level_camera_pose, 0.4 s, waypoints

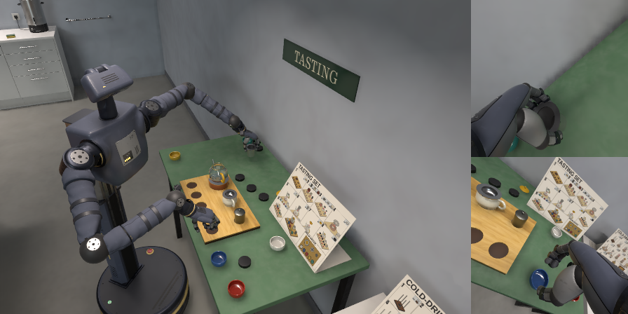R -126 1012 961, 0 100 0, 96 0 29, 44, tips 15 17 124, 24 76 125, 6 76 125, -10 40 66, -21 39 59. L 95 1080 1671, 0 100 0, -96 0 -29, 49, tips 16 -15 125, 21 -78 125, 4 -81 125, -13 -78 122, -28 -76 109. Base. Camera 1186, 0 56 83, 100 0 0
R469753490500600500596500529044t500500500i500500500m500500500r500500500l500500500 L524770668500600500404500471049t500500500i500500500m500500500r500500500l500500500 B500500500

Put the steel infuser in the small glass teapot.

R468753490 L504751641500600500417500444035t500494500i500502500m500503500
